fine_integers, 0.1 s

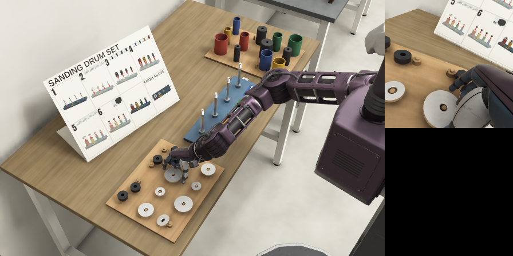R 493 200 18, 2 37 -93, 100 1 3, 46, tips 12 -1 104, 12 79 106, 5 37 63, -8 34 55, -18 33 50. Base. Camera -72 744 1107, 44 -50 -74, -75 -66 0
49280,20043,1786,-20110,-20369,-4157,4628,1214,-102,10419,1222,7916,10560,543,3656,6265,-823,3376,5538,-1821,3274,4967,0,0,0

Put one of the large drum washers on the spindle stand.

49285,20034,1816,-20110,-20364,-4164,3985,1214,498,10519,1222,6916,10560,544,3657,6275,-824,3382,5600,-1804,3274,4971,-1,1,1
